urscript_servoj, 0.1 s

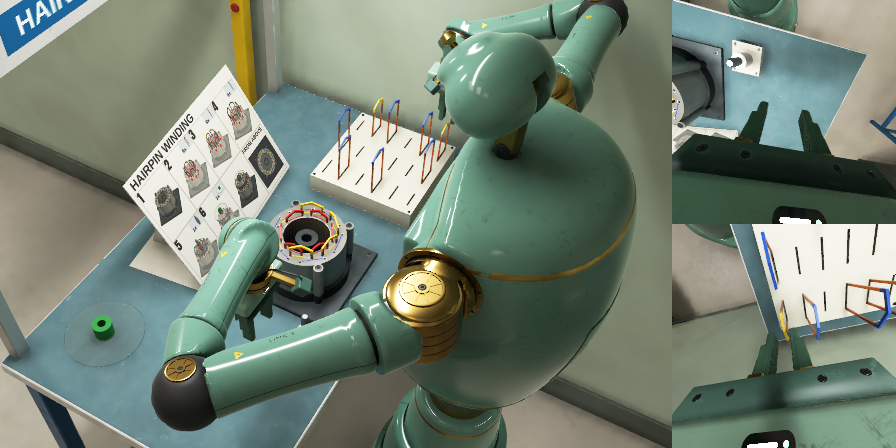R joints 69 97 -92 110 -119 78 -98, 283 -518 173, 0 -1 -100, 100 0 0, 18. L joints 86 54 -98 130 110 -99 107, 329 207 221, -1 0 -100, 0 100 0, 44. Torso joints 497. Base. Camera -148 823 1334, 31 -59 -74, -87 -49 2
servoj([1.1994, 1.6933, -1.5989, 1.9270, -2.0718, 1.3680, -1.7038]) # right
rq_move(212) # right
servoj([1.5031, 0.9446, -1.7166, 2.2633, 1.9171, -1.7239, 1.8629]) # left
rq_move(153) # left
set_torso([0.497])
set_base([0.000, 0.000, 0.0000])

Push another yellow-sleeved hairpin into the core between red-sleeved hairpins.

servoj([1.1774, 1.6689, -1.6225, 1.9048, -2.0684, 1.3143, -1.6768]) # right
